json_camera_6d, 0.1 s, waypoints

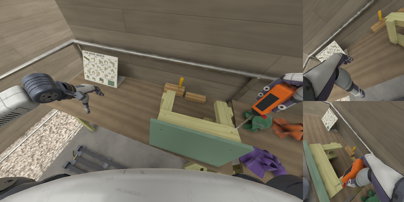R 399 1 345, -17 64 75, -26 -76 60, 37, tips 13 17 128, 21 69 128, -2 69 134, -10 43 56, -22 41 51. L -291 5 525, 0 62 79, -25 76 -60, 96, tips 15 13 123, 21 -106 124, 4 -106 126, -12 -107 121, -28 -105 102. Base. Head 0 52. Camera 764, 0 -62 -79
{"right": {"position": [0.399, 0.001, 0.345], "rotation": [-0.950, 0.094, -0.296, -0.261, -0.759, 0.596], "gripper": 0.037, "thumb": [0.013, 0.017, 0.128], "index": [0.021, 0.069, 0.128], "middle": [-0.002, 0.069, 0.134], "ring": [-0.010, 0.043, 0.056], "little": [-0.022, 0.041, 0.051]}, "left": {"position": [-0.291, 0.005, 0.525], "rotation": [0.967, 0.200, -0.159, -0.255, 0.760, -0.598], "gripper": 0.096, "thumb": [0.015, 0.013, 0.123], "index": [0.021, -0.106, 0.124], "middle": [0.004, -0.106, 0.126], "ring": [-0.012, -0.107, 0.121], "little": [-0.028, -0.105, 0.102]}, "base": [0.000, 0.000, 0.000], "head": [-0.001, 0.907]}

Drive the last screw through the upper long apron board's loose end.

{"right": {"position": [0.398, 0.009, 0.352], "rotation": [-0.951, 0.094, -0.296, -0.261, -0.759, 0.597], "gripper": 0.022, "thumb": [0.014, 0.036, 0.126], "index": [0.021, 0.062, 0.127], "middle": [0.001, 0.057, 0.130], "ring": [-0.011, 0.043, 0.056], "little": [-0.021, 0.040, 0.052]}, "left": {"position": [-0.290, 0.005, 0.525], "rotation": [0.965, 0.209, -0.159, -0.263, 0.762, -0.592], "gripper": 0.096, "thumb": [0.015, 0.013, 0.123], "index": [0.021, -0.106, 0.124], "middle": [0.003, -0.106, 0.126], "ring": [-0.013, -0.107, 0.121], "little": [-0.028, -0.105, 0.102]}, "base": [0.000, 0.000, 0.000], "head": [-0.003, 0.907]}
